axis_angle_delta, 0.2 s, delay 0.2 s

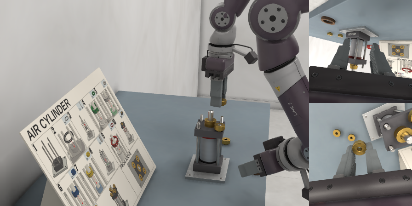R 488 -97 162, 0 1 -100, 5 100 1, 24. L 350 90 80, 66 -48 -58, 59 81 0, 42. Base. Camera 173 1162 633, 34 -87 -35, -93 -37 1

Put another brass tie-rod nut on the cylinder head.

right position: 3.0 6.7 2.1; rotation: -0.01 0.01 1.00 18.3; gripper: 0.0
left position: 0.0 0.1 0.0; rotation: 0.94 0.34 0.09 0.1
